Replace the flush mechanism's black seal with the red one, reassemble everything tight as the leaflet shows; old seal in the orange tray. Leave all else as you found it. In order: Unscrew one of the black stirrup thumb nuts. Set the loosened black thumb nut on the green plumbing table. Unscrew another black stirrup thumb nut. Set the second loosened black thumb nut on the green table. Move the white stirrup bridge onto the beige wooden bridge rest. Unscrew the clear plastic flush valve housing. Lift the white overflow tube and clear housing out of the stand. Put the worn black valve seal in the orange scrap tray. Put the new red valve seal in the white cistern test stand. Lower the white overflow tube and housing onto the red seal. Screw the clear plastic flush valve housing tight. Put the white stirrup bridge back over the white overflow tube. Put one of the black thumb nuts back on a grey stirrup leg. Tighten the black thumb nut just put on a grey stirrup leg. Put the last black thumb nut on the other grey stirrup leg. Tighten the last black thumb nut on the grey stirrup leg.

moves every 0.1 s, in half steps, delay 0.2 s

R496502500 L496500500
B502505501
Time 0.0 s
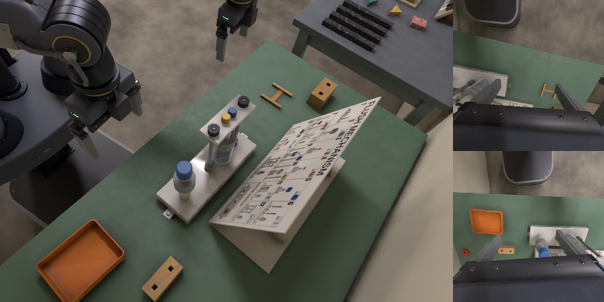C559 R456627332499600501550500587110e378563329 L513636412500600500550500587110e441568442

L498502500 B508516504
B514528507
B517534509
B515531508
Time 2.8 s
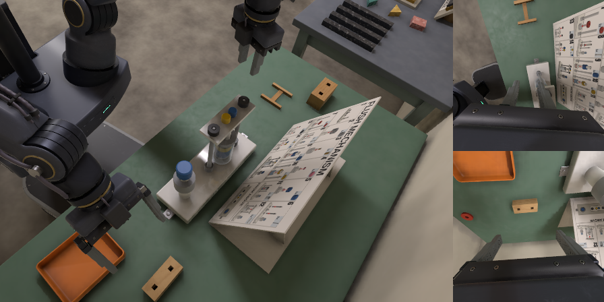C559 R472647285544583466560500580110e381562327 L520626382500600500554500416036e465574439

L490490440500588500500
L492496450498576500500
L494510468498550500500
L494522486500526500500
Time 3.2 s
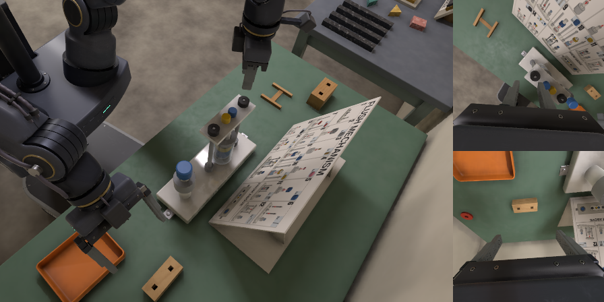C559 R472647285544583466560500580110e381562328 L519623370499600501492501400036e470579430

L496518496
L498508500
hold
hold
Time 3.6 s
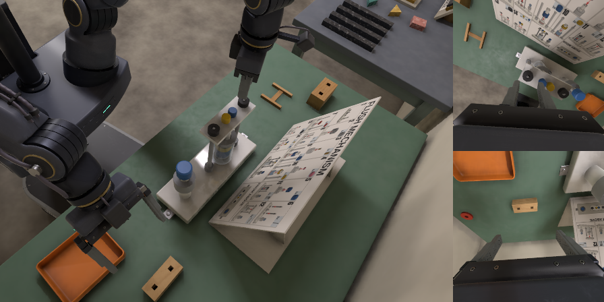C559 R472647285544583466560500580110e381562328 L519626366499600501474500403036e471581427

hold
L496502502
L494502504
R498504502
L496502504
hold
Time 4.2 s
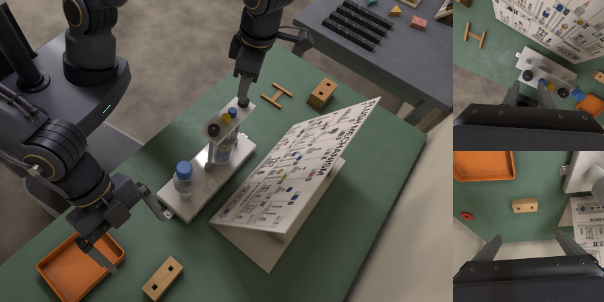C559 R472647285544583466560500580110e381562328 L518626367499600500475500403036e471581427

L498502502
L500506502
L502528502
L504550502500500498500
L506558500
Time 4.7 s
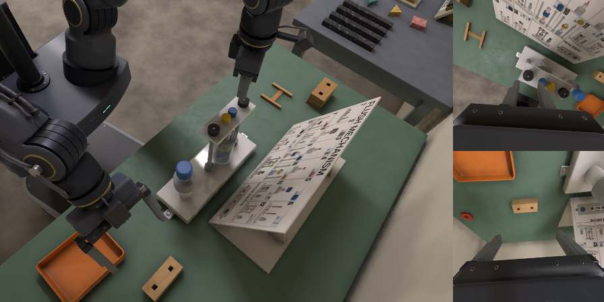C559 R472647285544583466560500580110e381562328 L518626367499600500475500403036e471580428

L508548500
L504528500498502500500
hold
hold
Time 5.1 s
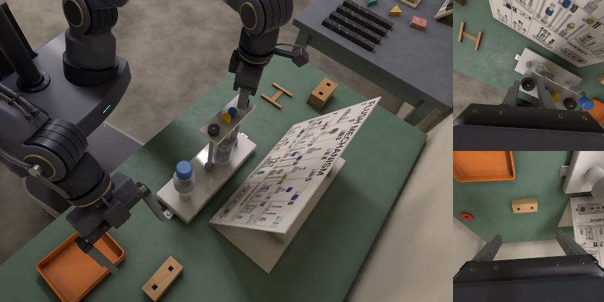C559 R472647285544583466560500580110e381562328 L520636367500600501475500403036e473582429

L498502502500500500480
hold
hold
hold
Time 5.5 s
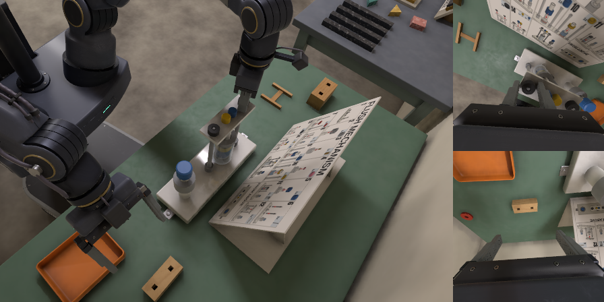C559 R472647285544583466560500580110e381562328 L520638367500600500474500403036e473582429

hold
hold
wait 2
L498500502500452500500
L496500502500406500500
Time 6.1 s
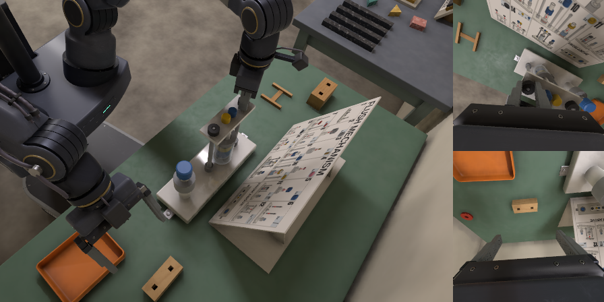C559 R472647285544583466560500580110e381562328 L520638367500600500474500403024e473582429

L496500502500386500500
L496500500500384500500
L496500500500386500500
L496500498500384500500
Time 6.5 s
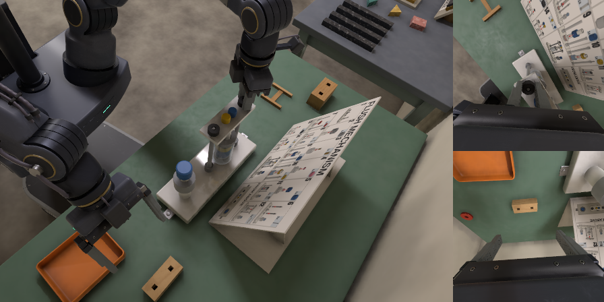C559 R472647285544583466560500580110e381562328 L520638367500600500537500407024e471581428

L498500498500384500500
L498500496500384500500
L498500496500384500500
L500500496500386500500
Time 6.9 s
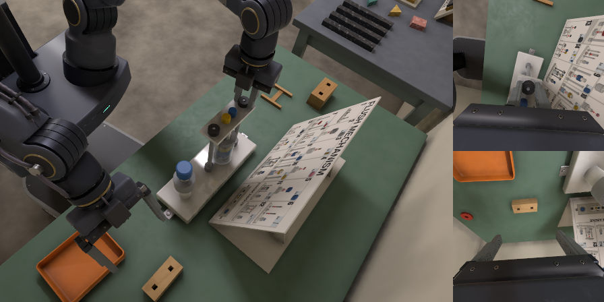C559 R472647285544583466560500580110e381562328 L520638367500600500594500465024e468579426

L500500496500384500500
L502500496500382498500
L502500496500384498500
L504500496498384498500
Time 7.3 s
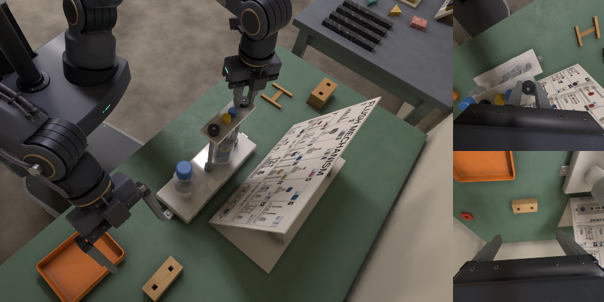C559 R472647285544583466560500580110e381562328 L520638366500600501589500546024e466577422

L504500496498386498500
L504500496500382498500
L504500496500384498500e492498488
L504500498498384498500
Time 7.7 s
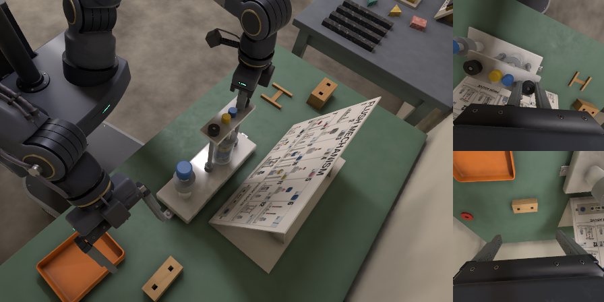C559 R472647285544583466560500580110e381562328 L520638366499600501535500594024e463576419

L506500498498384498500
L504500500500384498500
L504500500500384498500
L504500502500384498500
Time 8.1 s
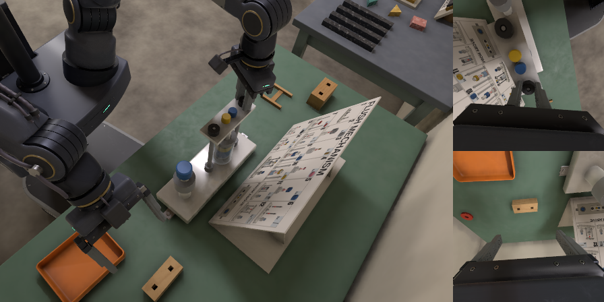C559 R472647285544583466560500580110e381562328 L520637366499600500454499589024e461575417

L504500502500384498500
L504500504500390498514
L502500504500430498509
hold
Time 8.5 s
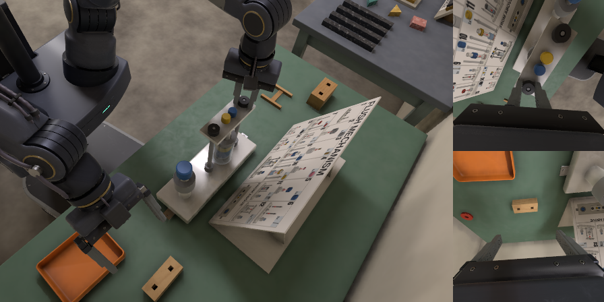C559 R472647285544583466560500580110e381562328 L520637366499600500401499515024e458574413

hold
hold
hold
L498502502500500500500
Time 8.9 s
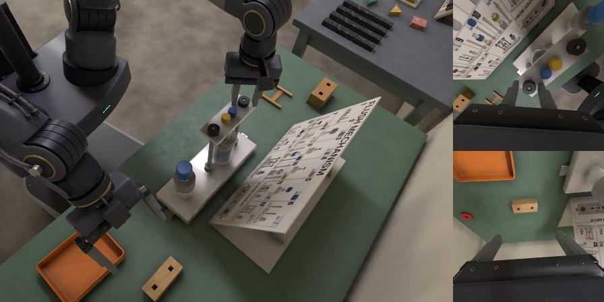C559 R472647285544583466560500580110e381562328 L521637366500600500400500494035e457574412

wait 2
L498502502500550500500
L498502502500600500500
L498502502500620500500
L498500502500624500500
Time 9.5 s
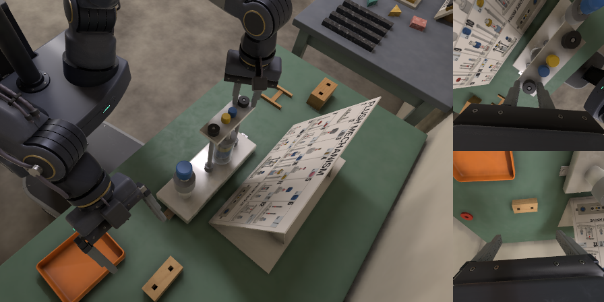C559 R472647285544583466560500580110e381562328 L521637366500600500401500517033e457574413

L498500500500624500500
L498502500500624500500
L498502502500624500500
L498502502500626500500
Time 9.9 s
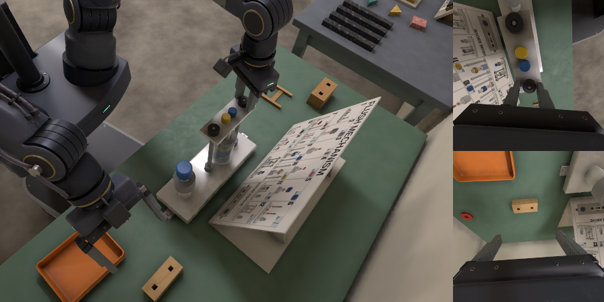C559 R472647285544583466560500580110e381562328 L521637366500600500451500587033e460575416

L498502502500624500500
L498502502500622500500
L498502502500624500500
L498502502500624500500
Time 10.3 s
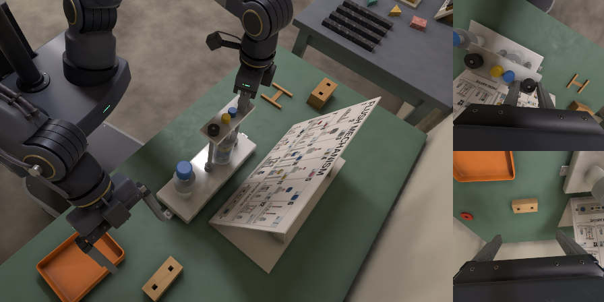C559 R472647285544583466560500580110e381562328 L521637366500600500539500592033e463576420

L498502502500622500500
L496502502500624500500
L496502502500622500500
L498502500500624500500
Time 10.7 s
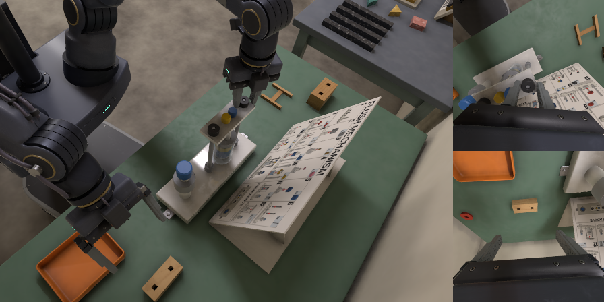C559 R472647285544583466560500580110e381562328 L520637366500600500596500527033e466577423

L498502500500626500500
L498502502500624500500
L498502502500622500500
L498502502500624500500
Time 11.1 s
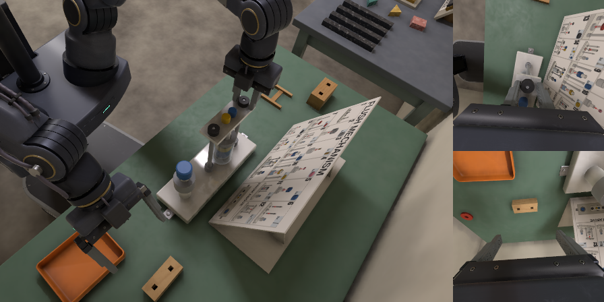C559 R472647285544583466560500580110e381562328 L520637366500600500581500442033e469579425

L498502500500624500500
L498500502500620500483
L498502502500584500500
L498502502498546500500
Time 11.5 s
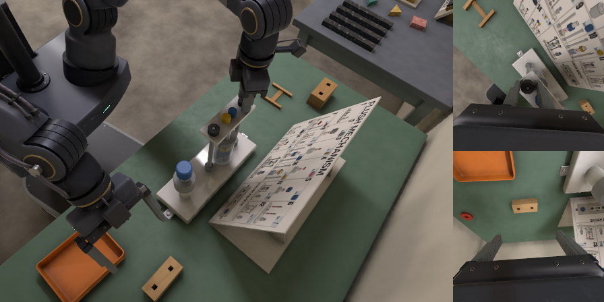C559 R472647285544583466560500580110e381562328 L520637366500600500505500400033e472581428

L498502500500518500500
hold
hold
hold
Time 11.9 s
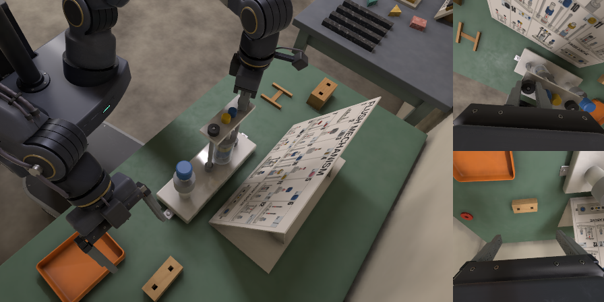C559 R472647285544583466560500580110e381562328 L520637367500600500474500403026e473582429

hold
L498500500500452500500
L498500500500406498500
L498500500500384498500
L498500500500384500500
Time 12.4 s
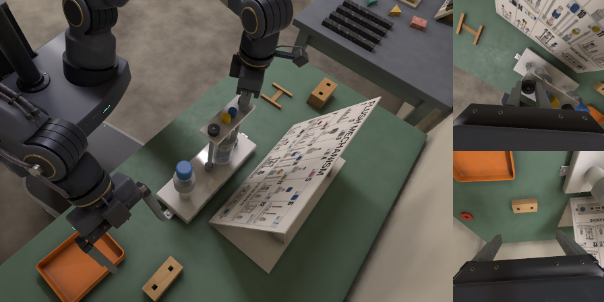C559 R472647285544583466560500580110e381562328 L520637367500600500495500400026e473582429

L498500500500382500500
L498500500500382500500
L498500498500380500500
L498500498500380500500
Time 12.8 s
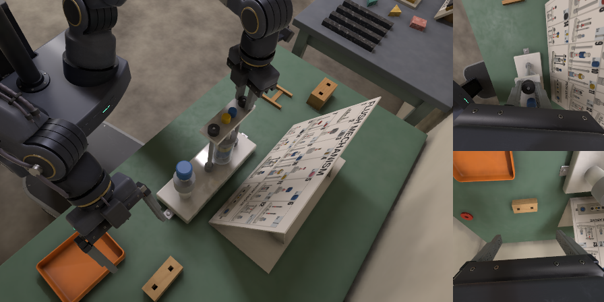C559 R472647285544583466560500580110e381562328 L520637367500600500570500428026e470580427

L498500498500382500500
L500500498500382500500
L500500498500382500500
L500500498500380500500e492498486
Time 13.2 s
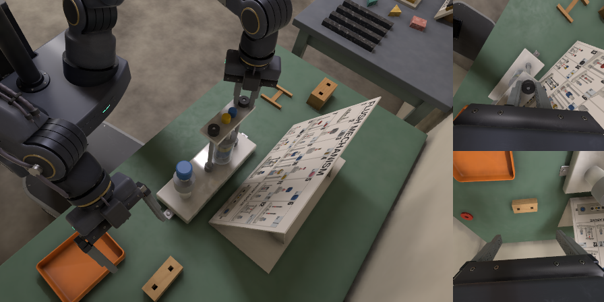C559 R472647285544583466560500580110e381562328 L520637366500600500600500505026e467578424

L500500498500380498500
L500500498498384498500
L502500498498382498500
L502500498500380498500
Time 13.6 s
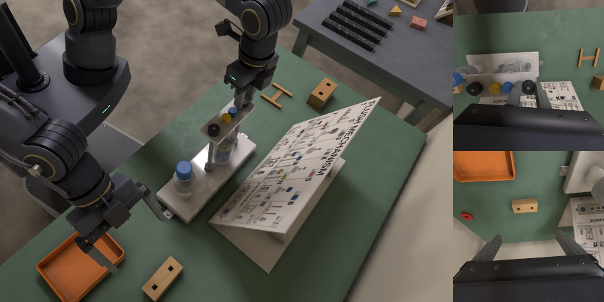C559 R472647285544583466560500580110e381562328 L520637366500600501564500577026e465577421

L502500498500382498500
L504500500498380498500
L504500500498380498500
L504500500500380498500
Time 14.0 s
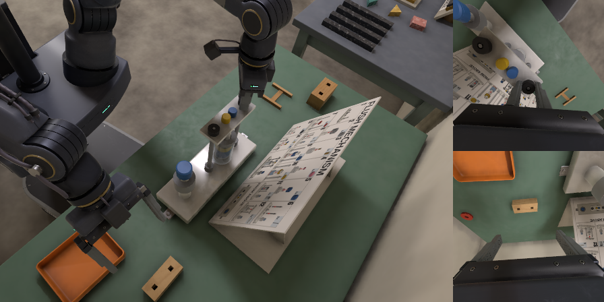C559 R472647285544583466560500580110e381562328 L520637366499600501485499599026e462575418

L502500500500380498500
L502500502500382498500
L502500502500382498500
L502500502500390498514
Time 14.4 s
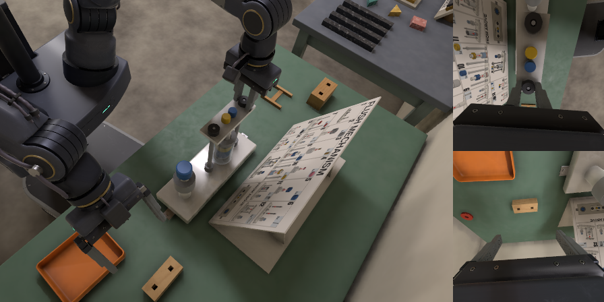C559 R472647285544583466560500580110e381562328 L520637366499600500416499554026e459574415

L500500502500430498507
L500500502500472500500
hold
hold
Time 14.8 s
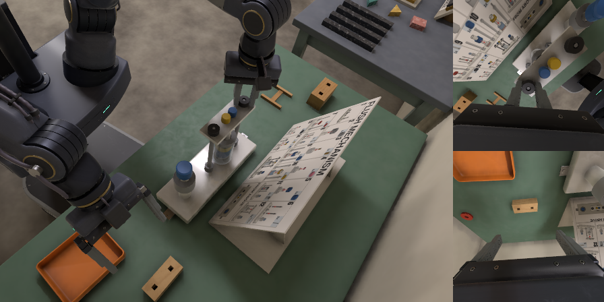C559 R472647285544583466560500580110e381562328 L520637366500600500400500495026e456574412

hold
hold
hold
L498502502500550500500
L498502502500600500500
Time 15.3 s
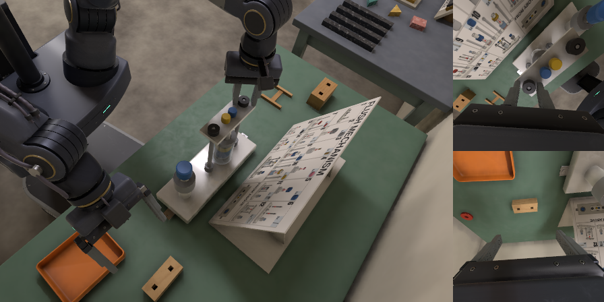C559 R472647285544583466560500580110e381562328 L520637366500600500400500494033e457574412

L500502502500620498500
L498502502500624500500
L498502502500624500500
L498500502500624500500
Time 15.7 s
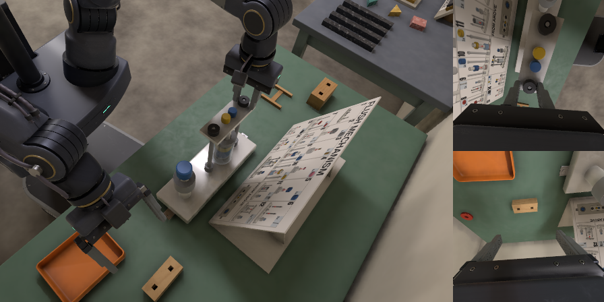C559 R472647285544583466560500580110e381562328 L521637366500600500418500558033e459574414

L498500502500626500500
L498502502500626500500
L498502502500624500500
L496502502500626500500
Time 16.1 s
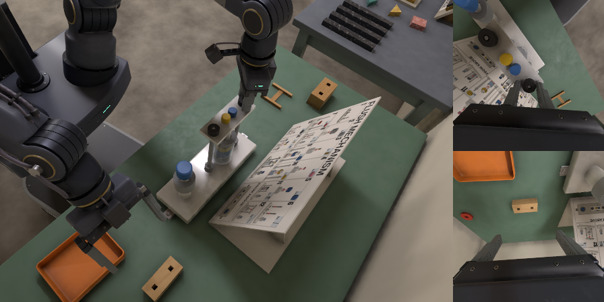C559 R472647285544583466560500580110e381562328 L521637366500600500494500600033e462575418

L498502502500624500500
L498502502500624500500
L498502502500626500500
L498502502500626500500
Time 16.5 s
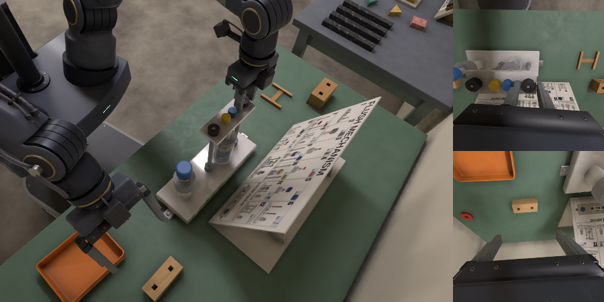C559 R472647285544583466560500580110e381562328 L520637366500600500574500567033e464576421

L498502500500624500500
L498502500500622500500
L498502502500622500500
L498502502500626500500
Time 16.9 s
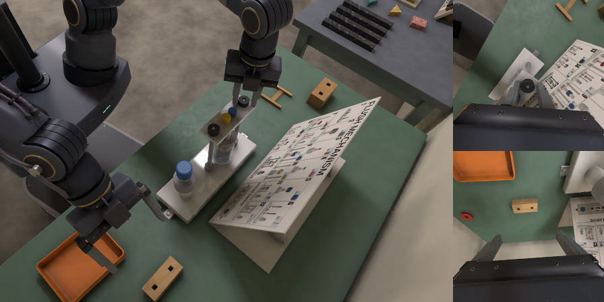C559 R472647285544583466560500580110e381562328 L520637366500600500599500483033e467578424

L498502500500626500500
L498502500500626500500
L498500502500622500500
L498502502500614500483
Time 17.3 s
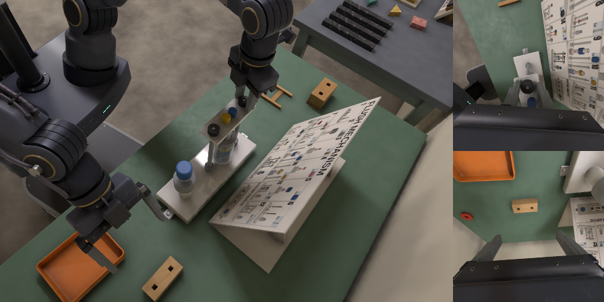C559 R472647285544583466560500580110e381562328 L520637366500600500547500412033e470580426

L498502502498584500500
L498502502498548500500
L498500502500518498500
L498500502500506498500
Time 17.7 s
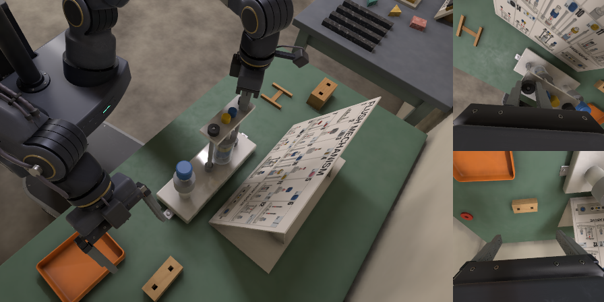C559 R472647285544583466560500580110e381562328 L520637367500600500479500402026e473582429

hold
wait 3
L498500500500500500500
L498500500500492500500
L498500502500454500500
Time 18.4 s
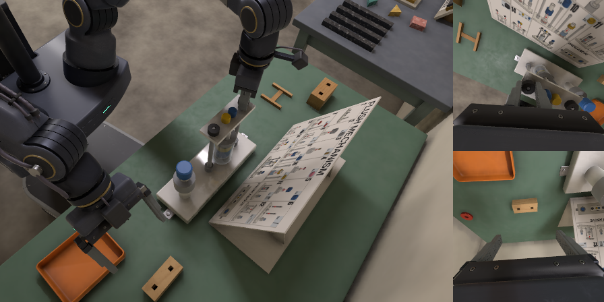C559 R472647285544583466560500580110e381562328 L520637367500600500474500403026e473582429

L498500502500412500500
L498500502500388500500
L498500500500384500500
L498500500500384500500e490494488
